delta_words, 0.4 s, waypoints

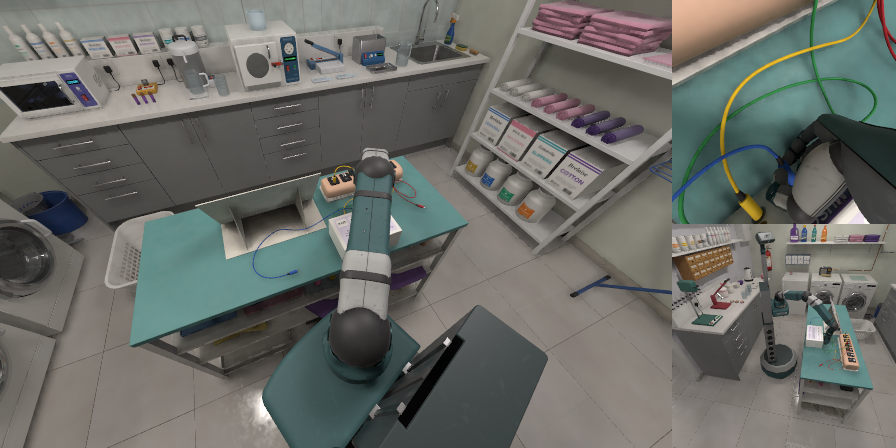R 91 786 688, -53 66 -53, 64 72 27, 0, tips 19 36 105, 19 56 107, 6 43 64. Base. Head -44 50. Camera 815, 0 77 64, 100 0 0

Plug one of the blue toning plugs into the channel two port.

R up 1 near 1 tipaway 0t501513494i503488493m500501499 B500500500
